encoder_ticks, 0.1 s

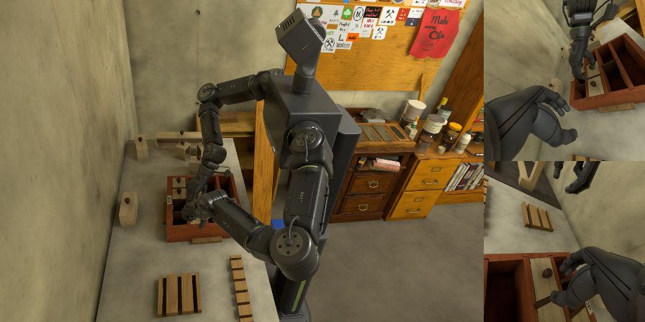R joints 60 37 -106 121 15 -58 66, 370 -27 143, 1 -3 -100, 76 65 -2, 35, tips 13 16 104, 19 65 105, 5 63 105, -8 34 55, -18 33 48. L joints 57 69 -85 129 60 -41 7, 385 159 228, 0 -1 -100, -53 85 -1, 30, tips 12 -18 104, 20 -60 105, 5 -61 105, -9 -34 56, -18 -33 50. Torso joints 941. Base. Camera 430 903 1068, -18 -77 -61, -98 16 9
2729,2473,838,3428,2224,1393,2800,35,13,16,104,19,65,105,5,63,105,-8,34,55,-18,33,48,2699,2832,1082,3520,2728,1584,2129,30,12,-18,104,20,-60,105,5,-61,105,-9,-34,56,-18,-33,50,941,0,0,2048

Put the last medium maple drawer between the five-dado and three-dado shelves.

2702,2634,856,3517,2176,1380,2863,34,12,15,104,19,62,105,5,63,105,-8,34,55,-18,33,48,2699,2832,1082,3521,2727,1583,2130,30,12,-18,104,20,-60,105,5,-61,105,-9,-34,56,-18,-33,50,941,0,0,2048
